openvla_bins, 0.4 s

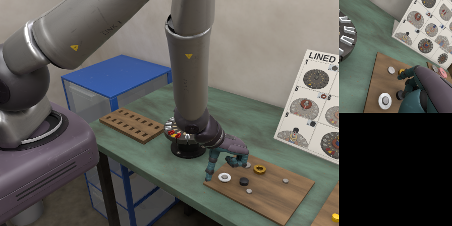R 152 150 833, 6 87 48, 88 -27 39, 71, tips 15 -11 123, 15 105 123, 6 44 76, -10 40 66, -21 39 60. Base. Camera 592, -6 -87 -48

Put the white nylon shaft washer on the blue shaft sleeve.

126 133 131 128 128 128 123 128 140 129 127 113 125 128 128 128 128 128 128 128 128 128 128 128 128
